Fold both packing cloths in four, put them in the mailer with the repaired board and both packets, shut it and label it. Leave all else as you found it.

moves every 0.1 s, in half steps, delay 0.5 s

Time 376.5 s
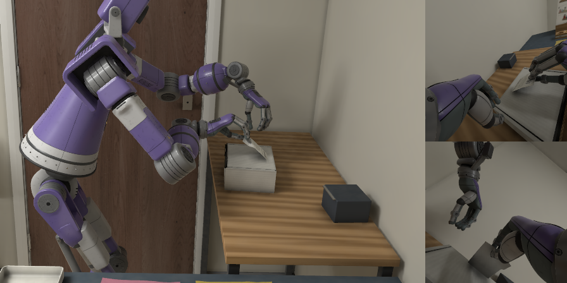C519 R539643689585553503553416510000t515541624i520552625m504551625r488548621e484639609 L551644718497598481418508557022t515472624i521435625m504434626r488434622e467622764

R492520500t501512496e497502503 L506508482507520496500
R494520502i500492496 L506508482507518494500
R496518501 L505506486507514494500
R494516502i499491496m500495498 L503506489505512497500
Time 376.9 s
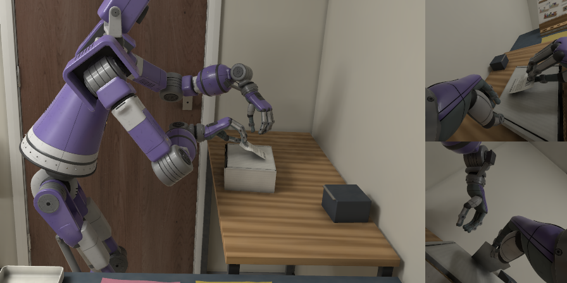C519 R536647689585553503553416510000t515541624i520552625m504551625r488548621e482641609 L552645714499599488428508569022t515472624i521435625m504434626r488434622e470621761

R496510499t501512495 L502504491504508499500
L499502496502504499500
R500502500t501513495 L500500500
hold
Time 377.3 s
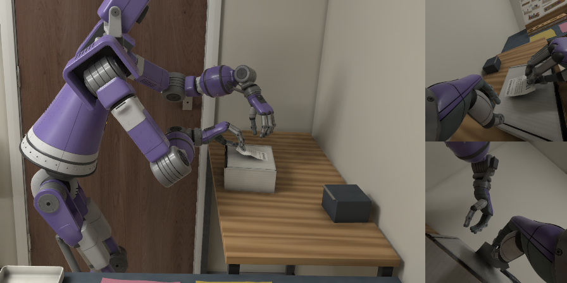C519 R535651689585553503553416509000t515541624i521552625m504552625r488547620e481642609 L553647710502600493438507578022t515472624i521435625m504434626r488434622e473620758

hold
L501500496500494500500t500497500i500502500m500504500r500504500
L502500491498488501500t500495500i500505500m500506500r500506500
L503502487499482502500m500506500r500506499
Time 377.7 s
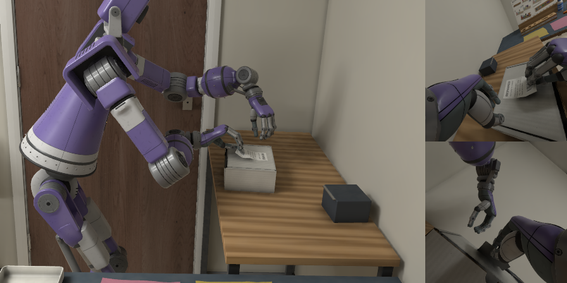C519 R534653689585553503553416510000t515541624i520552624m504551625r488547620e480643609 L554648708503600496443505582022t515472624i521435625m504434626r488434622e475620756

L504502482499476502500t500495500i500505500m500505500r500505499
L505502478497472503500t500499500i500501500m500501500
L505504478497472503500t501495498i499503499m500502499
L505504478499472502500t500498500i500502500
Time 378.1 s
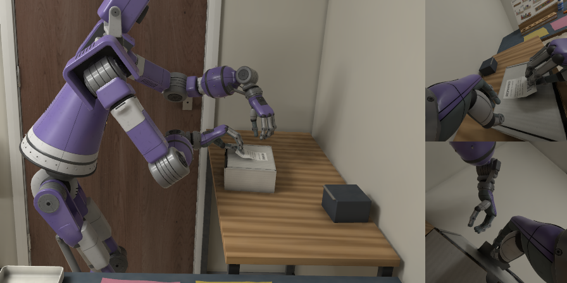C519 R534653689585553503553416510000t515541624i520552624m504551625r488548620e480643609 L554648708503600496442505582020t515471624i521435625m504435626r488435622e475620756

L502504477499472502500t500498500
L502506477499472502500t500495499i500503499m500502499
L502510475499472504500t500500501i500501500m500500501
L502508475499474502500t500501501m500500501
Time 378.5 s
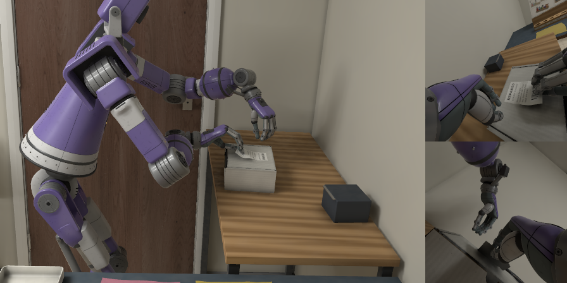C519 R534653689585553503553416510000t515541624i520552624m504551625r488548620e480643609 L555648704502600495429505571009t515466624i521441625m504442626r488442621e474622755

Rt500513495 L500508475497472503500
L500512475497472503500t500501500
L501516473499474502500
L500518475501478502500
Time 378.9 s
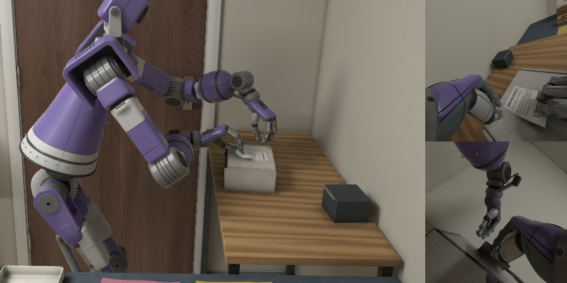C519 R534653689585553503553416510000t515541624i520552624m504551625r488548620e480643609 L555649700501600494416504554004t515462624i521443625m504443625r488442621e474624752

L498518478499482502500
L500518484499488502500
L499514490500492500500
L500508494
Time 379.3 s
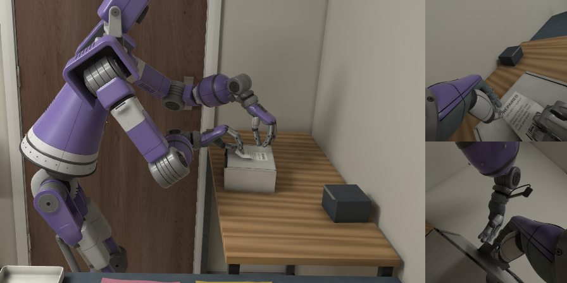C519 R534653689585553503553416510000t514541624i520552624m503551625r488548620e480643609 L556651694500600492407503536004t515463625i521443625m504443626r488442621e475627748

hold
hold
hold
L500500500
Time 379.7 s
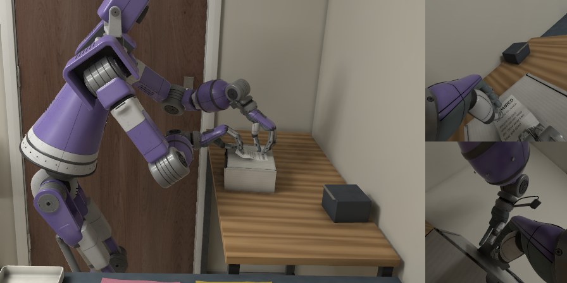C519 R534653689585553503553416510000t514541624i520552624m503551625r488548621e480643609 L556655689499600491403501523005t515463625i521443625m504443626r488442621e475629743

L500504500
L500506500
L500508500
L500508500
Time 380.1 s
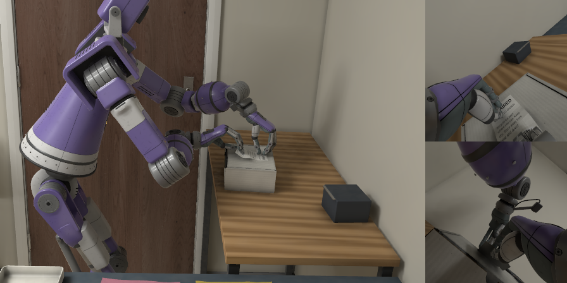C519 R534653689585553503553416510000t514541624i520552624m503551625r488548621e480643609 L556656689500600491402502521005t515463625i521443625m504443626r488442621e475630742

L498510501m500499500
hold
Lm500498500
L500508500m500498501
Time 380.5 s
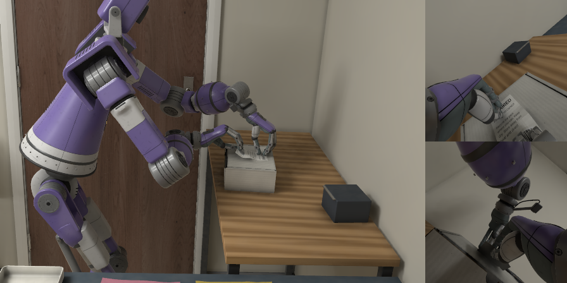C519 R534653689585553503553416510000t514541624i520552624m503551625r488548621e480643609 L556657689500600491402502521005t515463625i521443625m504444625r488442621e474630742

hold
hold
hold
Rt499512495
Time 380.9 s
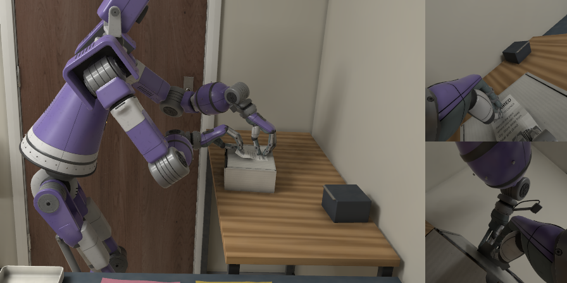C519 R534653689585553503553416510000t514541624i520552624m503551625r488548621e480643609 L556657689500600491402502521004t515463624i521443625m504444625r488442621e474630742

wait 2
Rt500506498i500496499m500498499
Rt501500500i500501500m500500501 Lm500498502
Rt500499500m500501500r500501500
Rt500499500i500502500m500502500r500502500 Lm500497502
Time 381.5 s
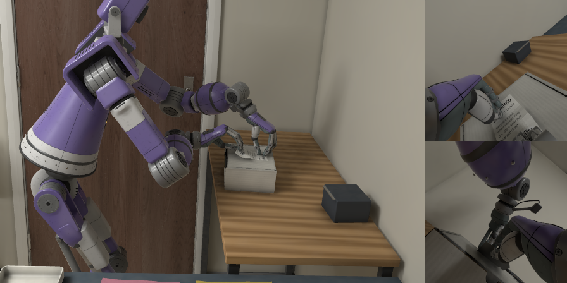C519 R534653689585553503553416510000t514541624i520552624m503551625r488548621e480643609 L556657689500600491402502521005t515463624i521443625m504444625r488442621e474630742

Rt500498500i500502500m500503499r500503500
Rt500497500i500503500m500503500r500504500
Rt500493500i500505500m500507500r500508500
Rt500493500r500509501
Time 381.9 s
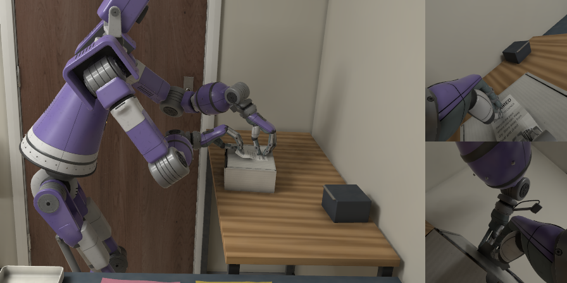C519 R534653689585553503553416510000t514541624i520552625m503552626r488548621e480643609 L556657689500600491402502521005t515463624i521443625m504444625r488442621e474630742

Rt500493501i501503501r500508501 Lm500496502
Rm501501500r500504501
R498500499 Lm499495502
R493500498t500499500
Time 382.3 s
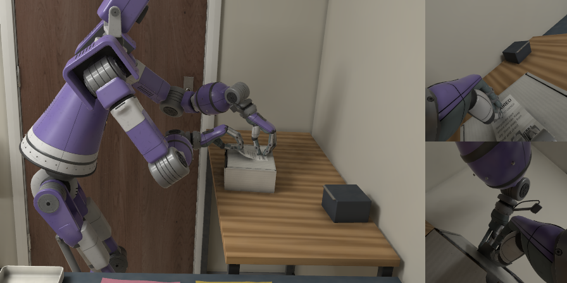C519 R534653689585553503553416510001t514538624i520555624m503555625r488551620e480643609 L556657689500600491402502521005t515463624i521443625m504444625r488442621e474630742

R485502500
R475500500t499501499i500501500
R469500500 L498508501t499500500
R467500500t500502499 Lm500496502
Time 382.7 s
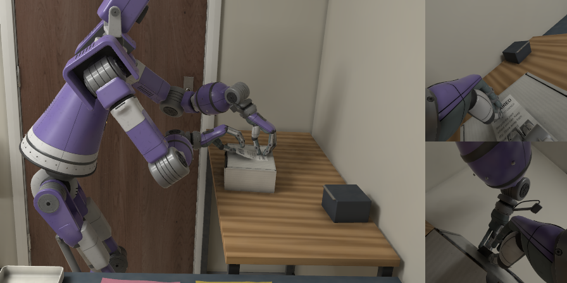C519 R534653689585553503553416510014t515530625i521560625m504560625r488560621e480643609 L556657689500600491402502521005t515463624i521443625m504444625r488442621e474630742

R469498500e494504502
R470496497t500502500
R472496495 Lt499498499
R476500494t499502500 Lm500498501
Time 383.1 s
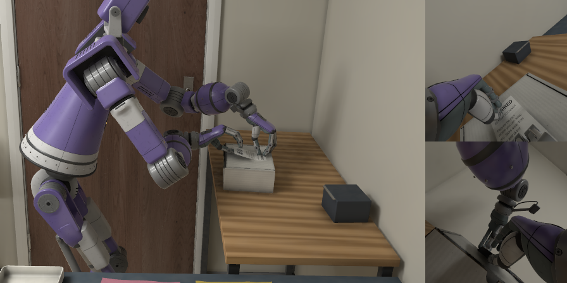C519 R532653689585553503553416509015t515530625i521560625m504560625r488561622e479644609 L556657688500600491402502521006t515464625i521443625m504443625r488442621e474630742

R480500495500502500500 Lm500503499
R486500495 Lm500504498
R493500498
hold
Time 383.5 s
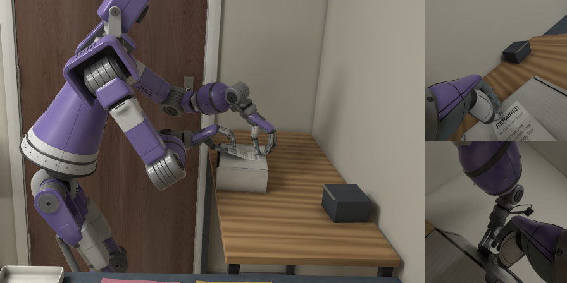C519 R526653688585553503553416509014t515531624i521561625m504560625r488561622e477645608 L556657688500600491402502521007t515465625i521443625m504442626r488442621e474630742

hold
R504500499 L502510501t499498500
R508500500 L506510500
R513500501t501500500 L510510499
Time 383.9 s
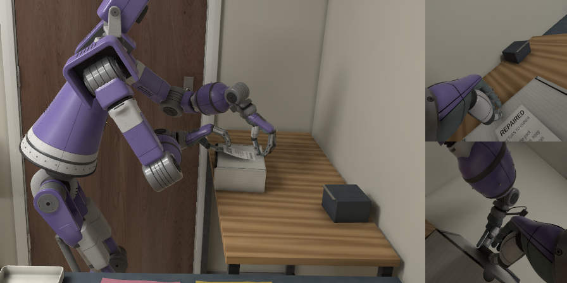C519 R522653687585553502553416509012t515533624i521561625m504560625r488561622e475646608 L555657688500600491402502521006t515464624i521443625m504442626r488442621e474630742

R515502500 L515510500
R515502500 L517512502t500495499
R516500500t500499500 L517510502
R517500502 L515512502
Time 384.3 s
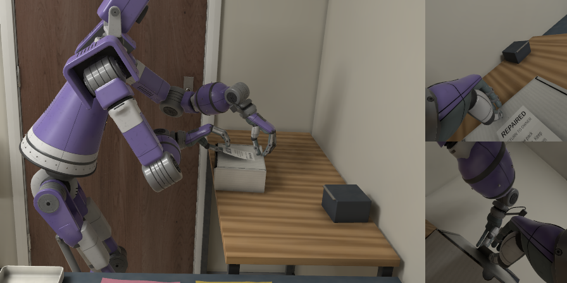C519 R521653687585553502553416509012t515533624i521561625m504560625r488561622e475646608 L556657688500600491402502521006t515464624i521443625m504443625r488442621e474630742

R517500502 L515512502t499495499
R517500502 L517510502t499496499
R516502500e512492499 L518510504
R516502500 L516508504
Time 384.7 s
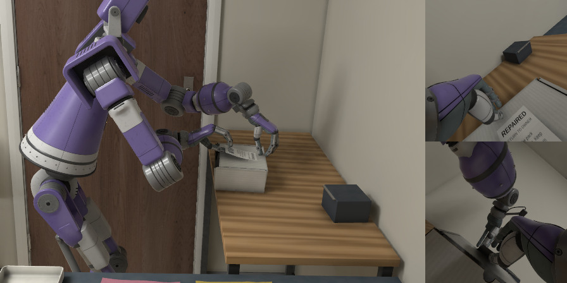C519 R524653687585553502553415509012t515533624i521561625m504560625r488561622e476645608 L558657688500600491402502521007t515465625i521443625m504443625r488442621e476629741

R515502500 L514508505
R511500501t499498501 L509508504
R507500502 L507508502t498499499
L505508503
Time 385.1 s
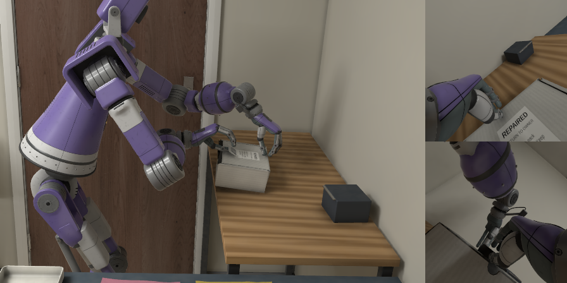C519 R527652687585553502553416509012t515534624i521561625m504560625r488561622e477645608 L561657688500600491402502521004t515463625i521443625m504443625r488442621e477628739

Lt498500500
hold
Rt501498500
L501506504t498503500i500497500m500497500r500497500
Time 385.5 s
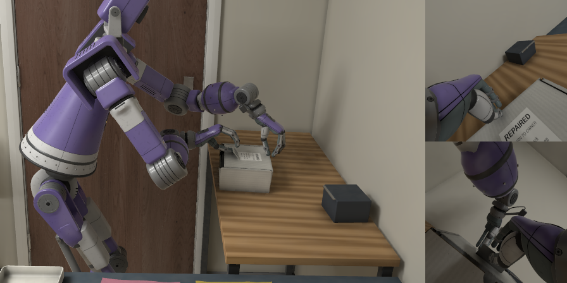C519 R530652687585553502553415509013t515533624i521561625m504560625r488561622e478644608 L564657689500600491402502521003t516461624i521443625m504443625r488442621e479627738

R500502500499498504500 L501500504498500501500t498510500i500491500m500491500r500492500
R498500499499498511500 L500492508496502501500t498518500i500486500m500486500r500487500
R495496497500498516500t500501500 L495482514494504502500t499525499i500483500m501486500r500489500
R493496498499498521500 L492476519490504501500t501519500i500483500m500484500r500488501
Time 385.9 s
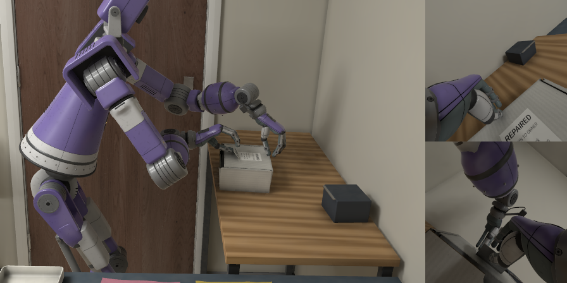C519 R530652687585553502553416509012t514533625i521561625m504560625r488561622e479644608 L564657689500600491402502521004t515462624i521443625m504443625r488442621e479627738

R496496499500498523500t500502500 L488480526485504500500t501512500i500487500m500486500r500487501
R500498500500496523500 L483486531486506502500r500488500
R502500501500496523500 L481490536486506502500
R502502501499498521500e510490499 L479494537486506502500
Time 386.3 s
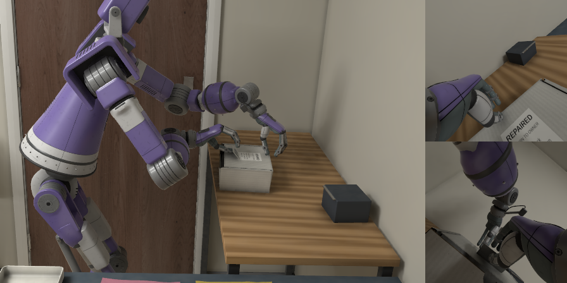C519 R530653687583556503556418510014t515531624i521561625m504560625r488561622e479643607 L564657690499599490402502522021t514471624i521435625m504434625r488434621e479627739

R502502501499498521500 L477496537486506502500i500499500
R502502499497498521500 L476496535486506502500
R502502499498498523500 L475498531486506502500
R502500499500496523500 L475498529488506501500
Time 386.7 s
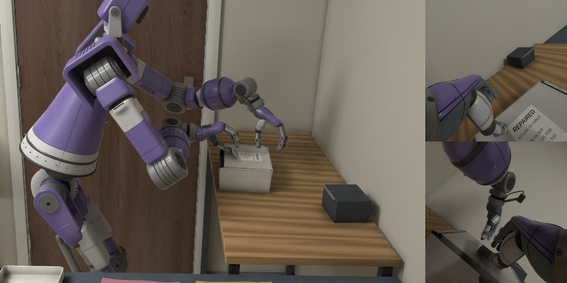C519 R528652687573569504568428511012t515533624i521561625m504560625r488561622e479643606 L562652695498598481403503525058t515490624i521417625m504417625r488418622e476627745

R502500499500496523500 L474500527490504501500
R502500499500498523500 L473504524490504501500
R502502501498498523500 L475508521490504501500
R502502501498496525500 L475506523490504501500
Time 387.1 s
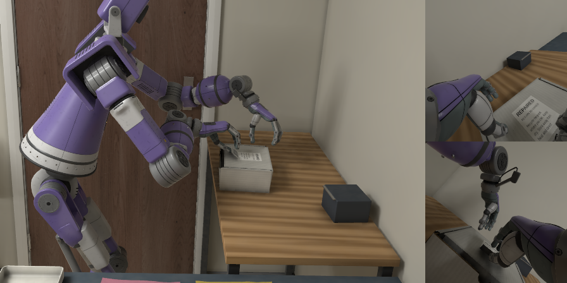C519 R528653687561579505578439513012t515533624i521561625m504560625r488561622e481641606 L557651702496596471404505529060t515491624i521416625m504416625r488415622e470629752

R502502499500496525500e516488504 L474508519490504503500
R502500499500498523500 L472510518490504503500
R502502499499498521500 L473510513490504503500
R500502500499498519500 L476508510492504500500
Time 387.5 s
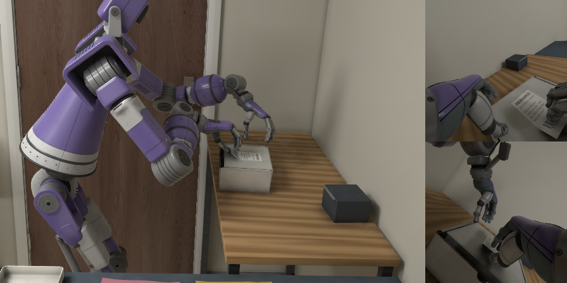C519 R528653687546588506587453515012t515533624i521561625m504560625r488561622e482640606 L551651707495593464405507532060t515491624i521416625m504416625r488415621e464631757

R500502500499498513500 L483510507494504500500
R501500502500500508500 L489508505496502501500
R501500502500500506500 L494506502
L498502501
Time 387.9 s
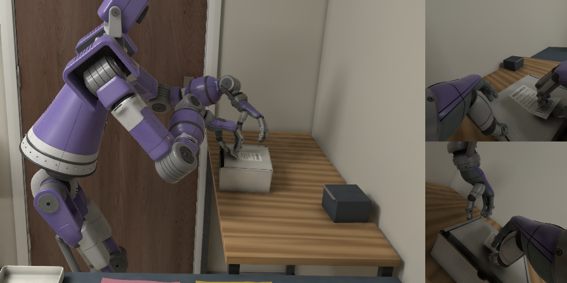C519 R528654687530595506594470517012t515533624i521561625m504560625r488561622e485638607 L545652711493590457406509534060t515491624i521416625m504416625r488415621e458633761

hold
hold
R498494499t500494500i500505500m500506500r500506500
R498486499499500504500t500489500i500511500m500511500r500510500 L498502501
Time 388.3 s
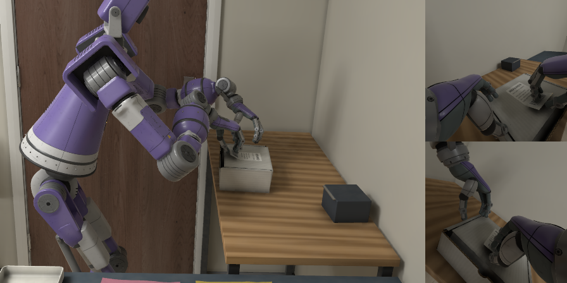C519 R528654687520598506596480518012t515533624i521561625m504560625r488561622e486637609 L541654713492588453407510535060t515491624i521416625m504416625r488415621e454635763

R501478498499500513500t500487500i500513500m500513500r500513500 L498504501
R507478496501500518500 L501506502
R523486492499500521500i500504500 L500506500
R536494486499500521500 L499506498
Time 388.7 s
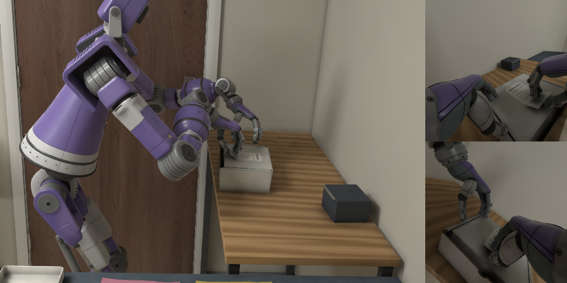C519 R528654687518598506596481519012t515533624i521561625m504560625r488561622e486637609 L541654713492588453407510535060t515491624i521416625m504416625r488415621e454635763

R545496484499500521500
R547498483501500518500 L500504500
R544502488500500516500e516478500 L501502502
R544508493500500515500
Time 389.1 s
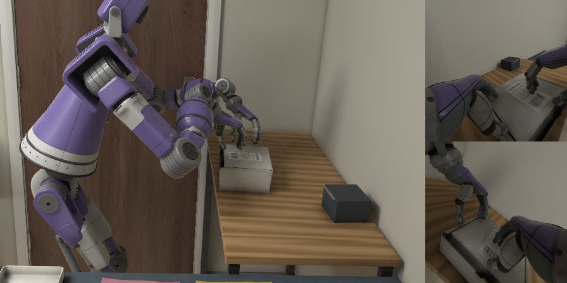C519 R528650687511599506598489518037t515521624i521574625m504573625r487574622e488635610 L541655713492588453407510535060t515491624i521416625m504416625r488415621e454635763

R536516497499500513500
R527524499500500508500 L499502498
R518520499501500504500 L500502500
R512514499501500504500 Lr499500500
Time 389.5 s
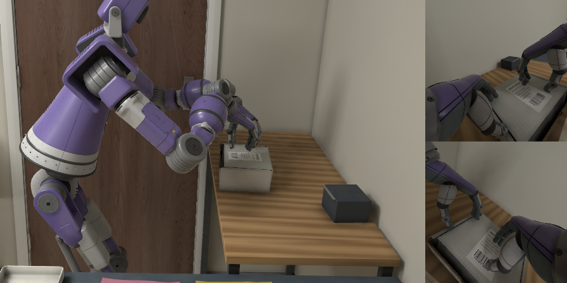C519 R536650684495600506598504519040t515520624i521574625m504574625r487575622e492632611 L541655713492588453407510535060t515491624i521416625m504416625r488415621e453635763

R506506500
hold
hold
hold
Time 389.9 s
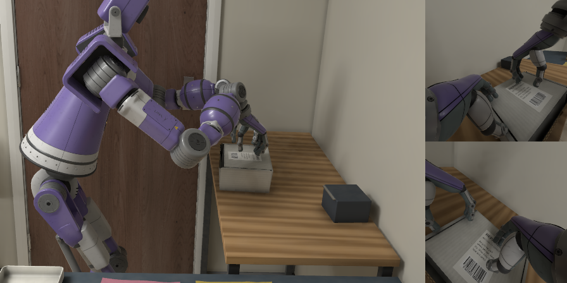C519 R543653683485599505597513519040t515519624i521574625m504574625r487575622e494629613 L541655713492588453407510535060t515491624i521416625m504416625r488415621e453635763

hold
L500506500r499500501
L500508500
hold
L500510500
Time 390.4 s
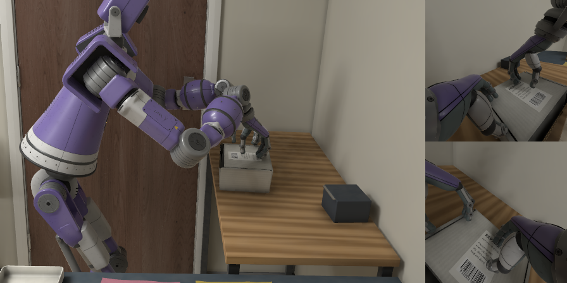C519 R545654683484599506597515519040t515519624i521574625m504574625r487575622e494629613 L541656713492588453407510535060t515491624i521416625m504416625r488415621e453635763

hold
L498510501
hold
L500512500r498499500
hold
Lr497499501
hold
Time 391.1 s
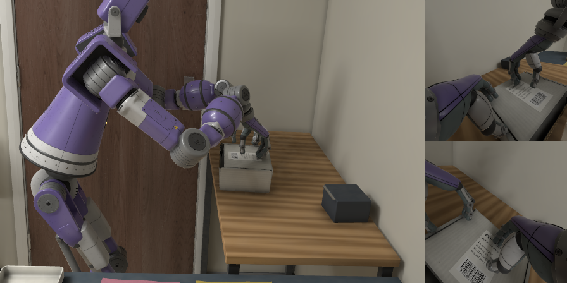C519 R545654683484599506597515519040t515519624i521574625m504574625r487575622e494629613 L541656713493588453407511535060t515491624i521416625m504416625r488416622e453635763

hold
R504504501 L498510501r497498501
R507508502
R505512503 Lr497498501
R502510501
R500510500
R498510501 Lr497499501
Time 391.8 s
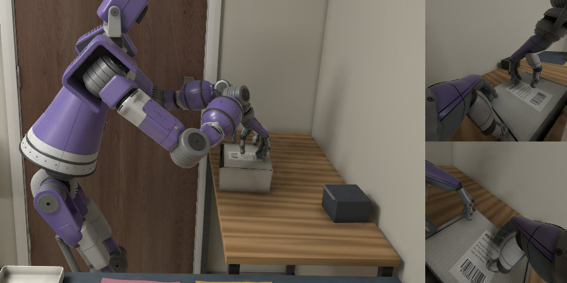C519 R544654683484599506597515519040t515519624i521574625m504574625r487575622e494629613 L541656713493588453407512535060t515491624i521416625m504416625r488416621e453635763

Rm500502501
R498510501499500502500
Rm500503501
R494508502
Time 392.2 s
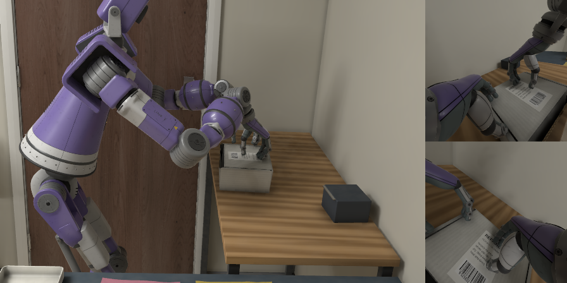C519 R545656683484599506597514519039t515519624i521574625m504573625r487575622e494629613 L541656713493588453407512535060t515491624i521416625m504416625r488415622e453635763

R488508501m499503502 Lr497499500
R482508501
R480508501m500501502
R475510500
